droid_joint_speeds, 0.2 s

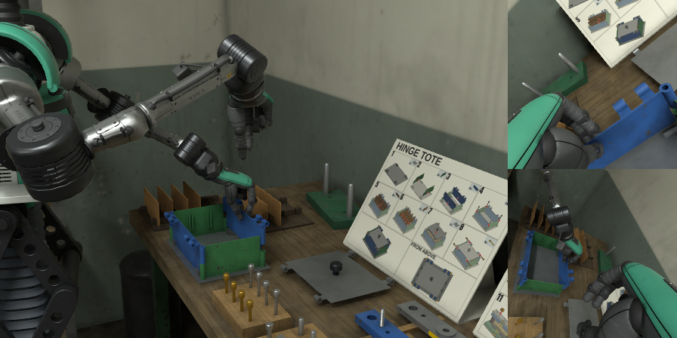R joints 48 70 -33 107 111 -77 -44, 428 -243 355, 6 11 -99, 27 95 12, 25, tips 15 27 124, 24 67 125, 6 67 126, -10 41 66, -21 39 59. L joints 44 31 -74 100 7 -78 81, 490 72 89, 12 3 -99, -98 -18 -12, 0, tips 15 -40 124, 23 -52 125, 6 -52 125, -10 -43 56, -22 -42 51. Torso joints 420. Base. Camera 208 -1320 664, 21 93 -31, 98 -22 0

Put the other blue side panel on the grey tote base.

[0.00, 0.00, 0.00, 0.00, 0.00, 0.00, 0.00, 0.74, 0.000, 0.000, 0.000, 0.000, 0.000, 0.000, 0.000, 0.000, 0.000, 0.000, 0.000, 0.000, 0.000, 0.000, 0.000, -0.04, -0.04, -0.06, -0.11, -0.07, 0.09, 0.06, 1.00, 0.000, 0.000, 0.000, 0.000, 0.000, 0.000, 0.000, 0.000, 0.000, 0.000, 0.000, 0.000, 0.000, 0.000, 0.000, -0.001, 0.000, 0.000, 0.00]
